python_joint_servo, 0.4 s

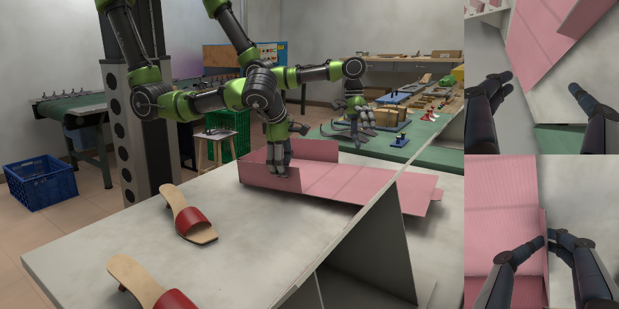R joints -5 13 91 39 -93 97, 571 -113 880, 13 0 -99, 1 -100 1, 0, tips 0 -2 142, 12 11 145, -12 10 145. L joints 10 25 74 10 -95 -64, 684 211 910, 44 -64 -63, -37 51 -77, 88, tips 0 52 146, 12 -53 147, -12 -53 147. Torso joints 670. Base. Camera 924 -817 1213, -56 76 -34, 81 58 -4
right.servo_j([-0.081, 0.225, 1.597, 0.683, -1.620, 1.697])
right.gripper.move(0.000)
right.move_thumb(0.000, -0.002, 0.142)
right.move_index(0.012, 0.011, 0.145)
right.move_middle(-0.012, 0.010, 0.145)
left.servo_j([0.179, 0.442, 1.293, 0.177, -1.664, -1.117])
left.gripper.move(0.088)
left.move_thumb(0.000, 0.052, 0.146)
left.move_index(0.012, -0.053, 0.147)
left.move_middle(-0.012, -0.053, 0.147)
torso.move(0.670)
base.move(0.000, 0.000, 0.000)

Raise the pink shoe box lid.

right.servo_j([-0.086, 0.136, 1.735, 0.676, -1.597, 1.683])
right.move_thumb(0.000, 0.019, 0.129)
right.move_index(0.012, -0.013, 0.131)
right.move_middle(-0.012, -0.013, 0.131)
left.servo_j([0.203, 0.452, 1.205, 0.301, -1.558, -1.217])
left.gripper.move(0.090)
left.move_thumb(0.000, 0.054, 0.145)
left.move_index(0.012, -0.054, 0.147)
